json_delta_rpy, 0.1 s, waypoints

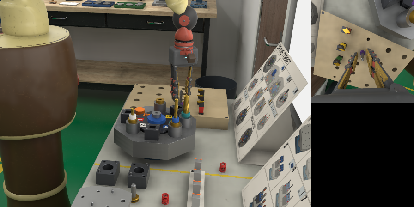R 551 -222 38, 0 0 -100, -100 -4 0, 30. Base. Camera 119 -1421 572, 25 88 -41, 96 -26 2

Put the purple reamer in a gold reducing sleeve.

{"arm": {"position": {"x": 0.4, "y": 0.2, "z": -10.1}, "rotation": {"roll": 0.2, "pitch": -0.3, "yaw": -0.2}}, "base": {"forward": 0.0, "left": -0.3, "turn_left": 0.0}}
